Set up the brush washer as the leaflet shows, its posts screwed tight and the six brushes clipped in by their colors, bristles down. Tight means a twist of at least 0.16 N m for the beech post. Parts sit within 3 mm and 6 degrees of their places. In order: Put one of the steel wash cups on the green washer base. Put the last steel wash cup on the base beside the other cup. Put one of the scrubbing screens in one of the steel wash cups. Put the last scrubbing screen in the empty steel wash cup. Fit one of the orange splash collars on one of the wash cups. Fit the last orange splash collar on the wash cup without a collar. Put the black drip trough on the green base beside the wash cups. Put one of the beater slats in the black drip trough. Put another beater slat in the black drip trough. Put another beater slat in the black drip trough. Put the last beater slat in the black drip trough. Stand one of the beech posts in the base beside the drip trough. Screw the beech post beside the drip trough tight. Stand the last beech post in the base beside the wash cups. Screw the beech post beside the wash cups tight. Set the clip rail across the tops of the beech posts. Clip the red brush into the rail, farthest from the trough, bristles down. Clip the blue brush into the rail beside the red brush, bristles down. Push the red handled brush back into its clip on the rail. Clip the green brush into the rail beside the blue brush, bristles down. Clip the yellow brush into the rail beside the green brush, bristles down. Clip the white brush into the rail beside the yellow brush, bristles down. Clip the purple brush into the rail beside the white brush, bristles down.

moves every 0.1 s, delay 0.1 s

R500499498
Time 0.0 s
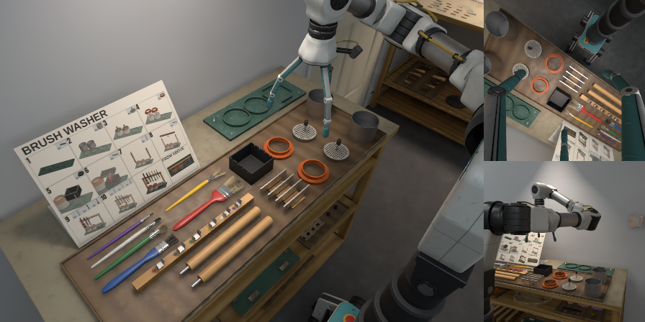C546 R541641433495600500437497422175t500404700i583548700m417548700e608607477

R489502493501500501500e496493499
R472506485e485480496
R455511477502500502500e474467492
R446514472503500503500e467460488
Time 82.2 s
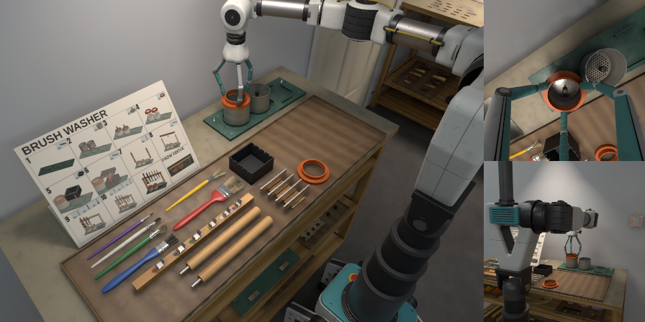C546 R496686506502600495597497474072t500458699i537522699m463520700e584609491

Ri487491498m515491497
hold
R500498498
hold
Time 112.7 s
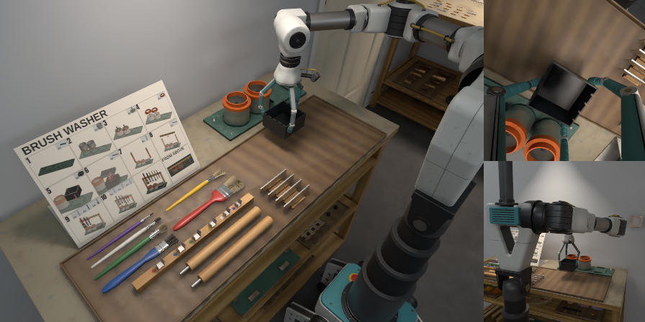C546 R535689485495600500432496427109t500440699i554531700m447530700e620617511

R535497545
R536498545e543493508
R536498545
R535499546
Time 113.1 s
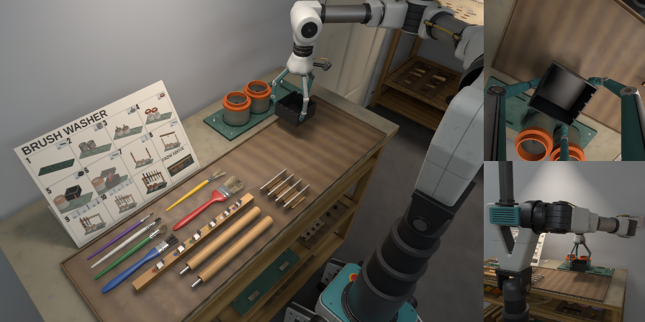C546 R546689500495600500432496427109t500440700i554531700m447531700e634616514

R533499546501500499500
R530499546
R521499544
R511499542
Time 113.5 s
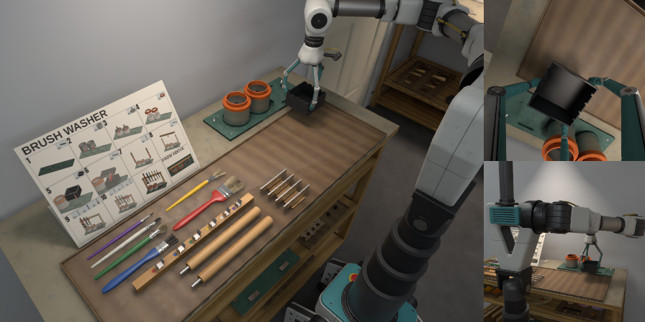C546 R556689516496600500432497427109t500440700i554531700m447531700e645614516

R498499540t500517500i470487498m528486498
R487499539
R475500538
R465502537
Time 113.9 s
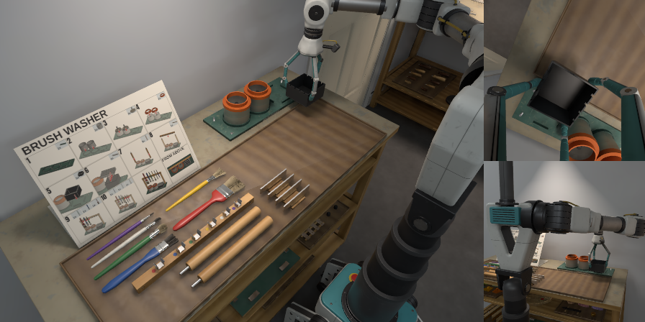C546 R556689529496600500432497427109t500441700i554532700m447531700e646613516

R460503537
R458503535
R461506529i471486498m529487497
R466510522
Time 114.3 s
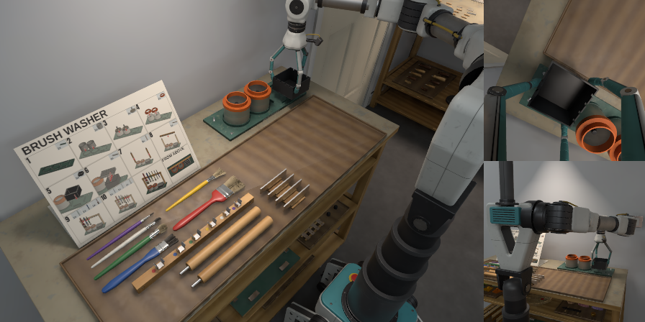C546 R543691541496600499432497427109t500441700i554532700m447531700e632614514

R474513515
R482513510t500515500m529487498
R490508505
Ri472487499m528488498
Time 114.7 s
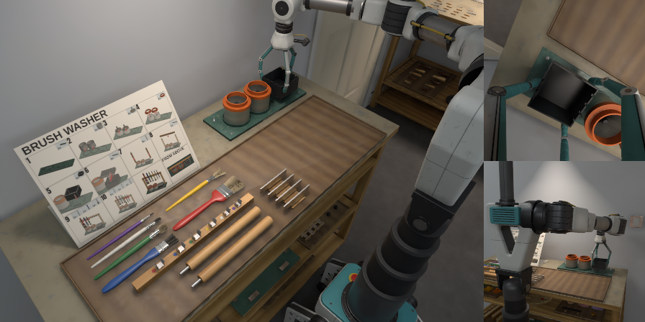C546 R535695547496600500432497427109t500441700i554532700m447531700e619615511

R499500499
Ri471487498m529488497
hold
Ri469487498m529487498
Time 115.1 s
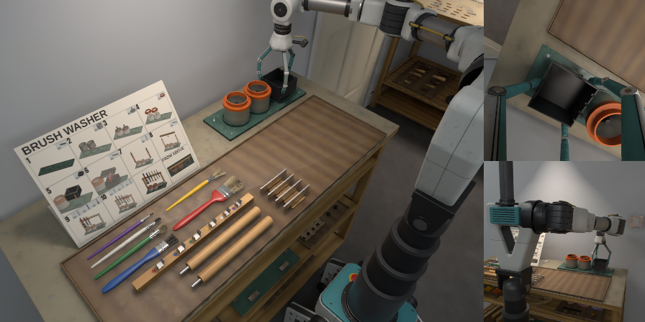C546 R534696547496600500432497427109t500441700i554532700m448531700e617616510

hold
hold
R500497498
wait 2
R500500498
R500502499
R499505499
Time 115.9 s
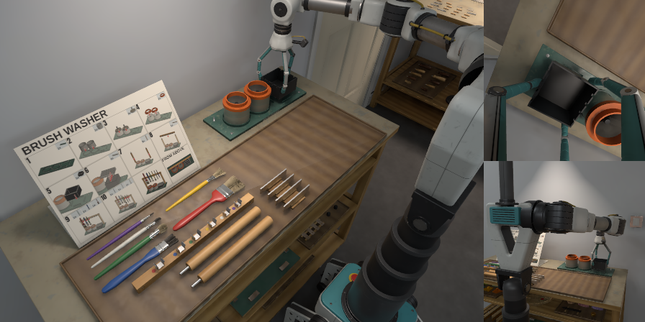C546 R534695547496600500432497427109t500441700i554532700m447531700e617615510

R499505499
R499505498
R500503498i469488498m530488498
hold
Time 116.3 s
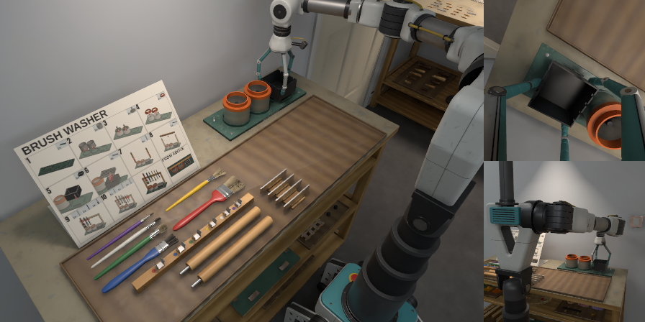C546 R534698547496600500432497427109t500441700i554532700m447531700e617616510

hold
hold
R500499498
R500500498
R500502499
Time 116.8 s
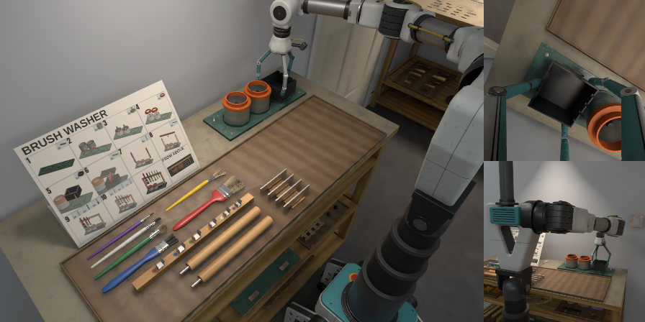C546 R534698547496600500432497427109t500441700i554533700m447531700e617617510

R500504499
R500505499
R500505498m531488497
R500504498
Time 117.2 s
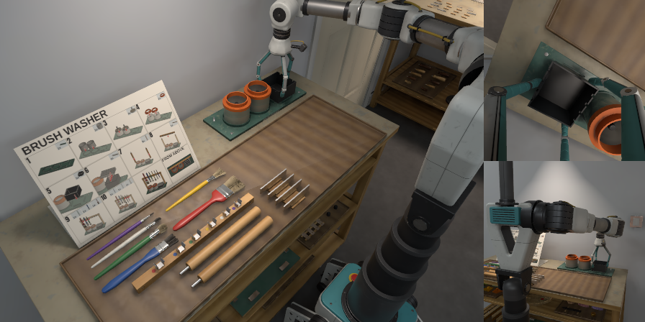C546 R534700547496600500432497427109t500441700i554533700m447532700e616618510

R500504498
R500503498
R501503499
R501503499
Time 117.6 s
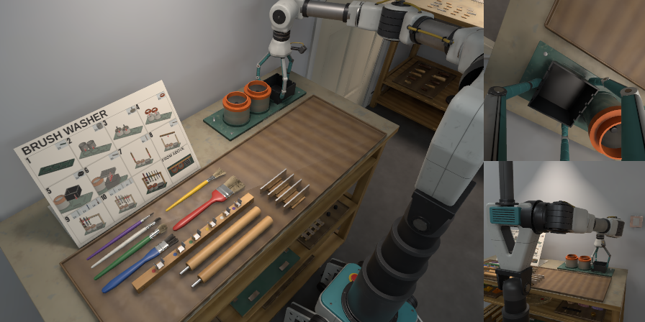C546 R533702547496600500432497427109t500441700i554533700m447532700e616618509

hold
R500498498t500513499i470489498m530489497
hold
hold
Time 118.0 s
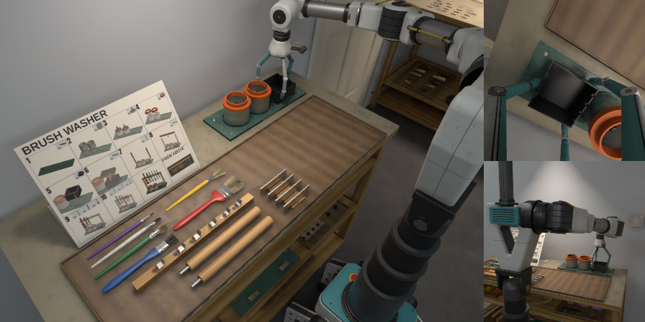C546 R533702547496600500432497427109t500442700i554533700m447532700e616618509

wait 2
Rt500513500i469488498
Rt500511501i471489499m528490499
Rt500500502i484495502m515496502
R500499499t500486503i506505504m497504504
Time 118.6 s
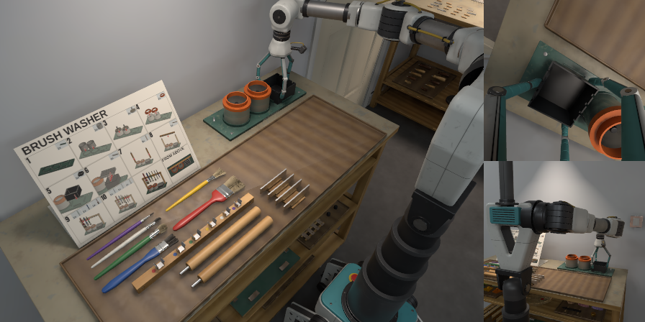C546 R533702547496600500432497427109t500441700i554533700m447532700e616618509

Rt500468500i522512501m475514501
Ri528514498m476513499
Rt500482498i522510496m477511497
Rt500491499m490505498
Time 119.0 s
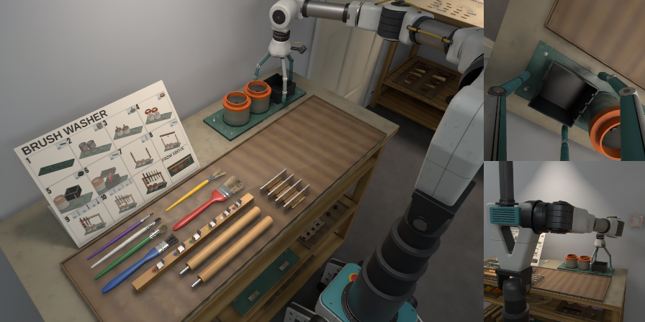C546 R533702547496600500432497427166t500410701i578546701m424545701e616618509

Rt500495499
hold
R501494498
R501484497
R501469497
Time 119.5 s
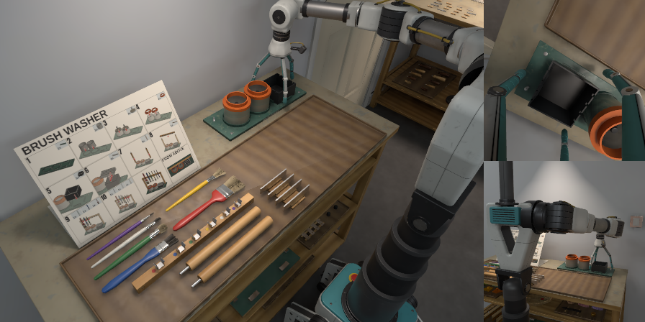C546 R533702547496600500432497427175t500404700i583548699m417548700e616618509

R500455497500501501500
R500448493500499501500t500505500i495498500m504497500
R504452484500496500500t500511500i491495500m509495500
R508462471500491500500t500512500i490494500m509494500
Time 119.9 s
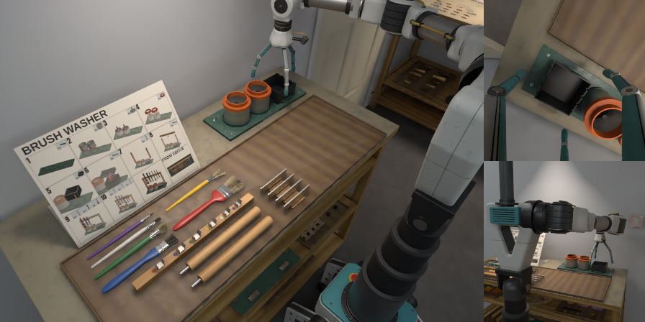C546 R533690547495600500431497427175t500405700i582547700m418548700e618613511

R511475456500486500500t500511500i490494500m509495499
R514484444499482500500t500511500i490494500m509495499
R516491438499480500500t500511500i490494500m509495500
R517494435499479499500t500511500i490494500m510494500
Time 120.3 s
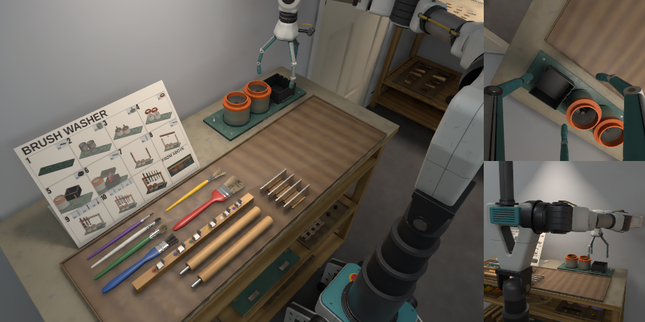C546 R536680535495600500441497419145t500421700i568539700m431540700e626610513

R515496435499478500500t500511500i490494500m511494500
R512496434499478500500t500511500i490494500m510494500
R507496434499478500500t500511500i490494500m510494500
R502496436499478499500t500511500i490494500m510494500
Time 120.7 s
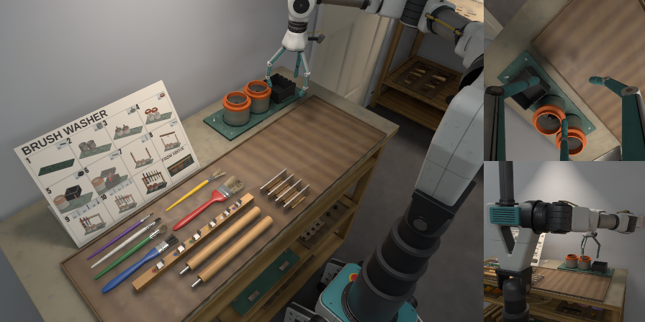C546 R541679515495600499462497408115t500436700i555532700m444532699e633611515

R496499437500477499500t500511500i490494500m510494500
R491502439500477499500t500512500i490494500m510494500
R488504441500476500500t500512497i490494496m510494498
R486505442499476500500t500512486i489494486m510494488
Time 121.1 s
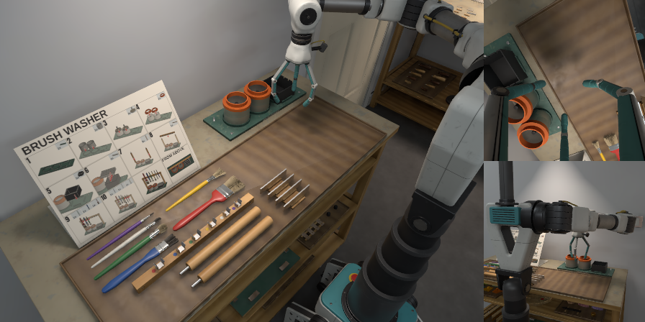C546 R541679494495600498486497401086t500451700i543524700m457525700e629611514

R484505442499476500500t500512475i490494477m510494479
R483506442499476500500t500511473i490495474m510494472
R484506442500476500500t500511482i492495482m509495480
R484507442500476500500t500511493i492495492m509495490e465503487
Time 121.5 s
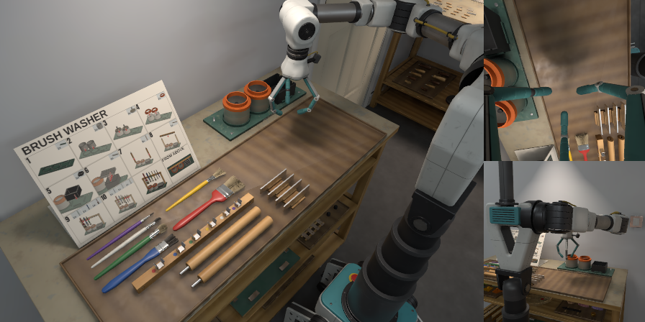C546 R536681475496600496513497401050t500468675i527515676m472516678e620613511

R485507441500476500500t500509499i493496498m508495498
R485507441500476500500t500505498i498499498m503499498
R486507442500475500500t500501500i498500500m501499500
R486507443500475500500t500502499i497499499m503498499
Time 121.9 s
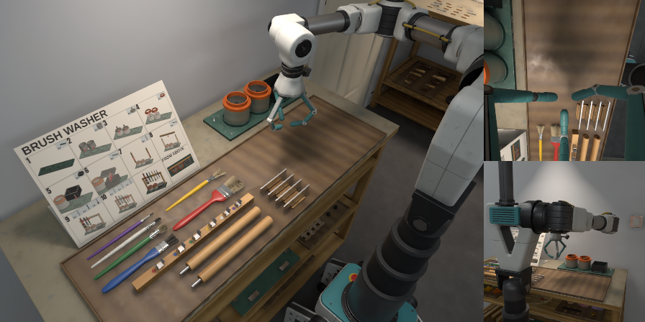C546 R532683457498600496538497408028t500480667i519510667m482510667e607614506

R486506443500476500500t500507498i491495497m509495497
R485509445500477501500t500500501i500499500m501500500
R485516450500480501500t500498501i501500501m498501501
R487523460500484501500
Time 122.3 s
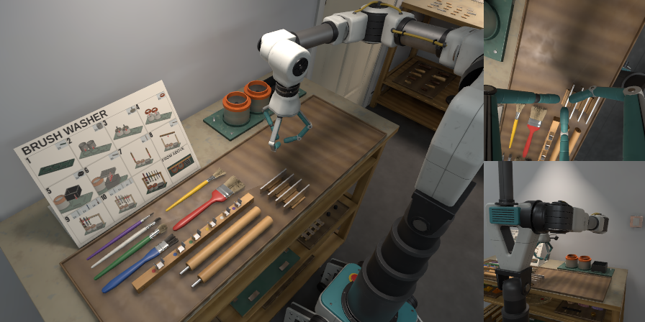C546 R528686438499600495562497421017t500485666i513508665m487508665e595616499

R490528473i501501501
R494525485
hold
R499507497
